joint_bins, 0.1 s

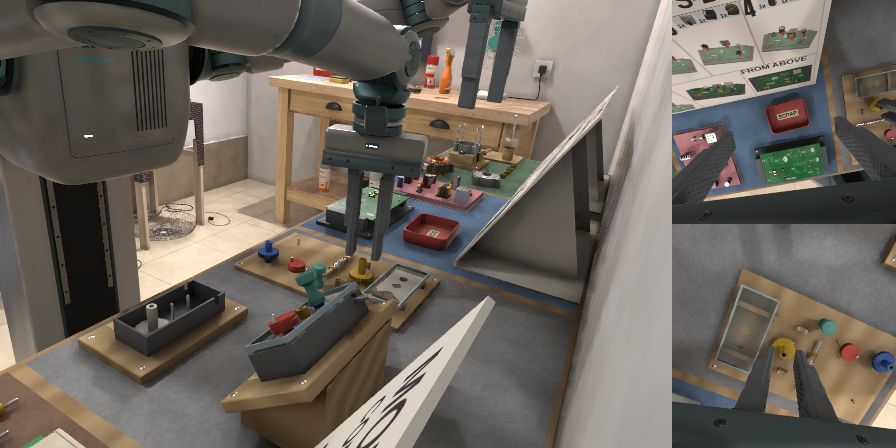R joints 101 3 -100 96 -80 80 -18, 524 101 60, 0 0 -100, -95 -32 0, 26. L joints 111 52 -85 97 -74 110 -131, 574 345 261, 0 0 -100, 0 -100 0, 128. Torso joints 580. Camera 820 -436 342, -50 78 -38, 82 57 8

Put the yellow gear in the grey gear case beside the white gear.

127 128 127 128 127 127 128 51 128 128 128 128 128 128 128 255 128
